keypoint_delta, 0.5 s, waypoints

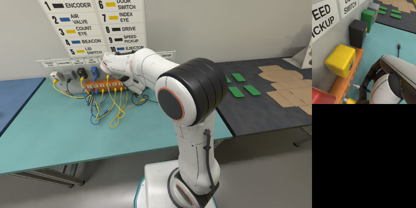R -151 524 579, -34 89 31, 94 31 13, 1, tips 26 50 154, 26 80 157, 9 64 89, -15 61 79, -31 59 72. Base. Head -8 49. Camera 1410, 0 75 66, 100 0 0

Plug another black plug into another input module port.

R501500505503501501495498500t501505498i501496498m500500500r501501500l501500500 B500500500 E501500
